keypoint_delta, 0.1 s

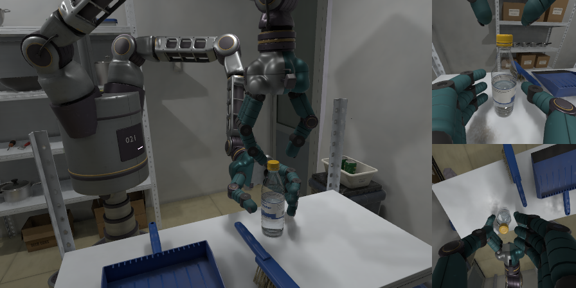R 139 212 634, 0 100 0, -100 0 -4, 55, tips 0 -43 232, 37 41 234, 0 41 234, -37 41 234. L 137 378 660, 20 17 -96, -98 0 -21, 91, tips 0 61 232, 37 -58 234, 0 -58 234, -37 -58 234. Camera 471, -1 29 96, 100 5 0

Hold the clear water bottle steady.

R500500500504499500495500500t500499500i500500500m500500500r500500500 L500500500496500500505500502t500500500i500499500m500499500r500499500
